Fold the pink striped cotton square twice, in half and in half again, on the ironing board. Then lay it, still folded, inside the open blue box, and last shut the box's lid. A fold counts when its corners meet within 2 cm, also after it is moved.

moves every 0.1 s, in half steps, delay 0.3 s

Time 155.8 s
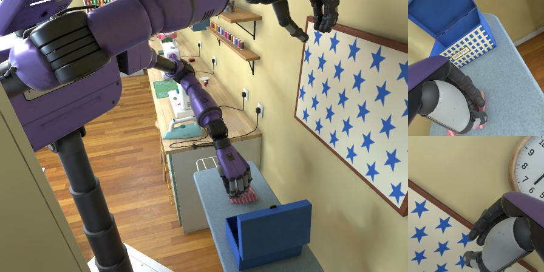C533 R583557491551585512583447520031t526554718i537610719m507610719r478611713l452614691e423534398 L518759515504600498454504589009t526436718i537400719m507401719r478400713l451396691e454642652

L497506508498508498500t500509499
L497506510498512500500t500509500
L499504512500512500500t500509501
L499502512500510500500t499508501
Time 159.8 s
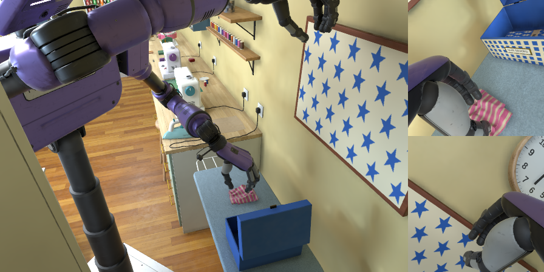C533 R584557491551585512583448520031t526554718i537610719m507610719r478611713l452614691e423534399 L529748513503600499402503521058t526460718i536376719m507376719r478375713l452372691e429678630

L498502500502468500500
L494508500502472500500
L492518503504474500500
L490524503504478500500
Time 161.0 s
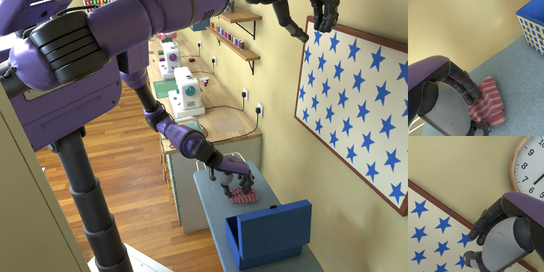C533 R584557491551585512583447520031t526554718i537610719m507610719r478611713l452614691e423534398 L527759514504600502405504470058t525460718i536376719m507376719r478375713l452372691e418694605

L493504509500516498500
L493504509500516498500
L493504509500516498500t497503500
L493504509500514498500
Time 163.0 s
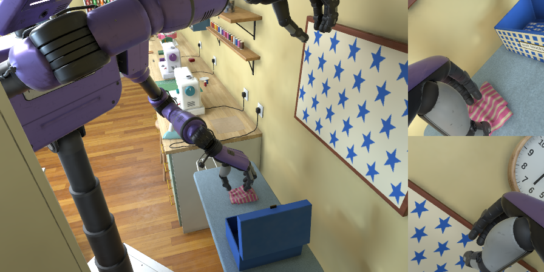C533 R584557491551585512583447520031t526554718i537610719m507610719r478611713l452614691e423534398 L527750515504600502401504511059t526461718i536376719m507376719r478375713l452372691e428680628

L511488491498534500500
L512490493496532500500
L512492493496530500500
L510492495496528500500
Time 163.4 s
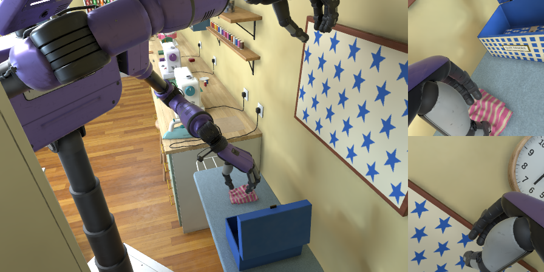C533 R584557491551585512583447520031t526554718i537610719m507610719r478611713l452614691e423534398 L530749512503600502407502537059t526461718i536376719m507376719r478375713l452372691e439670636

L510490495496524500500
L508492495496520500500
L504494498496516500500
L502494500496508500500
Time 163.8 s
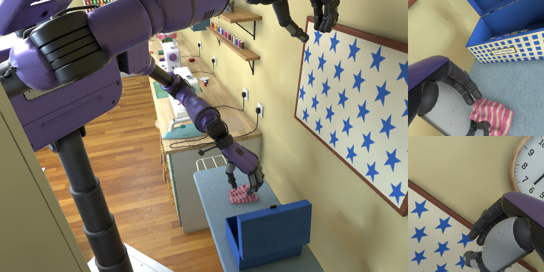C533 R584557491551585512583447520031t526554718i537610719m507610719r478611713l452614691e423534398 L533747511502600501418501557059t526461718i536376719m507376719r478375713l452372691e448660642

hold
hold
hold
L492500505502508498500t500495500i500504500m500504500r500505500l500504500
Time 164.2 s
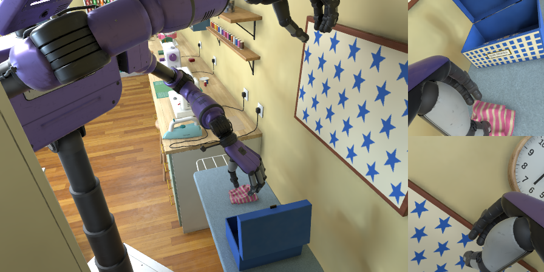C533 R584557491551585512583447520031t526554718i537610719m507610719r478611713l452614691e423534398 L534747510502600500423501563059t526461718i536376719m507376719r478375713l452372691e452655643

L488502505502514496500t500488500i500511500m500512500r500513500l500511500
L487504507502518496500t500488500i500511500m500512500r500513500l500512500
L483506507504522496500t500489500i500512500m500513500r500513500l500512500
L485504507502522496500t500490500i500512500m500512500r500513500l500513500
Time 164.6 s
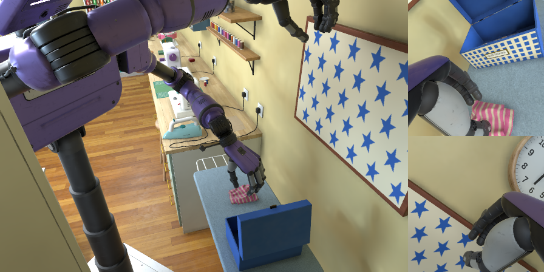C533 R584557491551585512583447520031t526554718i537610719m507610719r478611713l452614691e423534398 L533747510504600500428503569043t526453718i536384719m507384720r478384713l452379692e452653645

L483504507502522496500t500490500i500512500m500513500r500511500l500513500
L483504509502520498500t500490500i500505500m500506500l500507499
L483504507502520498500t500496500i500505500m500504500l500504499
L485504507502522498500t500496500
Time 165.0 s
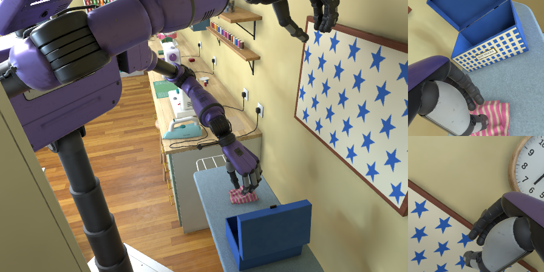C533 R584557491551585512583447520031t526554718i537610719m507610719r478611713l452614691e423534398 L530749511507600502439503579018t526441718i536397720m507398720r478398713l451394692e456647648

L485504507502522496500t500496498i500504499m500503499
L485504509502520496500t500498500i500501500m500501500
L483504509504520498500
L485504507504522498500
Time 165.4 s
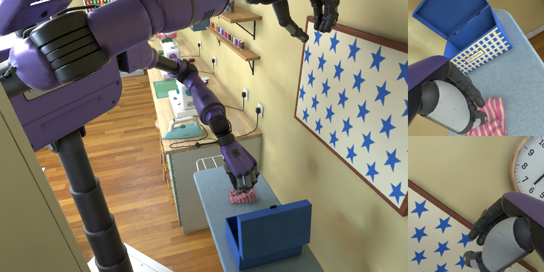C533 R584557491551585512583447520031t526554718i537610719m507610719r478611713l452614691e423534398 L527750512511599503454503589006t526435717i536402719m507402719r478400713l451398691e460640650

L485504507502522498500
L483508509500520496500
L485510507498520496500
L487516507498518496500
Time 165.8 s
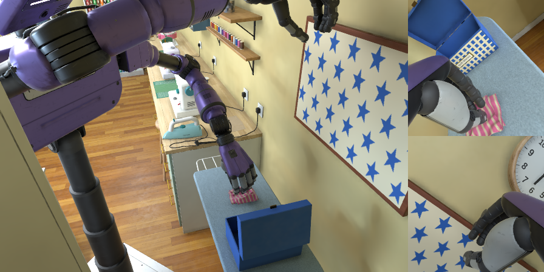C533 R584557491551585512583447520031t526554718i537610719m507610719r478611713l452614691e423534398 L524751514516599504472501596006t526434718i536402720m507402720r478400713l451398691e464634651

L490518507496516494500
L490522507496514494500
L492522505498510496500
L494520502
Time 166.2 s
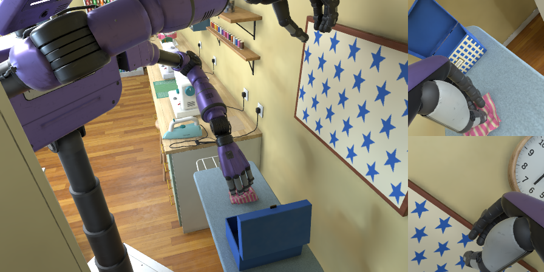C533 R584557491551585512583447520031t526554718i537610719m507610719r478611713l452614691e423534398 L522755514520598500484504599006t526434718i536402720m507402720r478400713l451398691e466630652

L496514502
L496506502
L496502502500500500500
L496502502
